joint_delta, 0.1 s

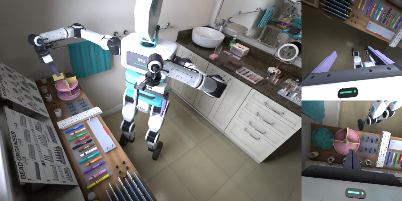R joints 61 97 -56 92 -80 106 -153, 288 -561 222, -18 12 -98, 50 87 1, 2. L joints 109 40 -79 103 111 -108 68, 407 168 354, 0 0 -100, 0 -100 0, 128. Torso joints 401. Base. Camera 970 349 961, -70 -22 -68, -39 92 10

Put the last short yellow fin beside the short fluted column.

R484521482471492477447498 L500500500499500500499500 B500500500
